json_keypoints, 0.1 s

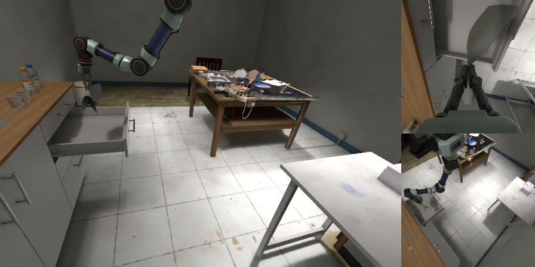R 434 -250 988, 10 0 -99, -99 0 -10, 2. Base. Camera 382 955 1368, -45 -74 -51, -88 46 11
{"arm": {"points": [421.9, -250.3, 1107.1, 445.2, -250.4, 988.9, 423.0, -250.4, 986.6]}, "base": [0.0, 0.0, 0.000]}

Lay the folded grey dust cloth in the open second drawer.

{"arm": {"points": [421.7, -249.7, 1106.9, 446.4, -249.9, 988.8, 420.8, -250.0, 986.3]}, "base": [45.4, -24.6, -0.092]}
